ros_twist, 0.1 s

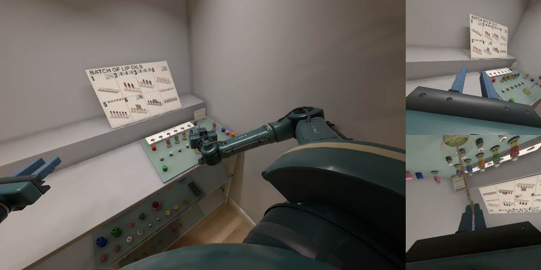R 524 -348 163, 91 -37 -21, 38 93 0, 7. L 562 141 245, 86 -50 -14, -50 -86 0, 32. Base. Head -37 38. Camera 98 -53 537, 63 -48 -61, -61 -79 0

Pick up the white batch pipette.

right_twist: {linear: {x: 0.002, y: -0.001, z: -0.044}, angular: {x: 0.00, y: 0.00, z: 0.00}}
right_gripper: {position: 0.007}
left_twist: {linear: {x: 0.000, y: 0.000, z: 0.000}, angular: {x: 0.00, y: 0.00, z: 0.00}}
left_gripper: {position: 0.032}
cmd_vel: {linear: {x: 0.000, y: 0.000}, angular: {z: 0.00}}
head: {pan: 0.00, tilt: 0.00}
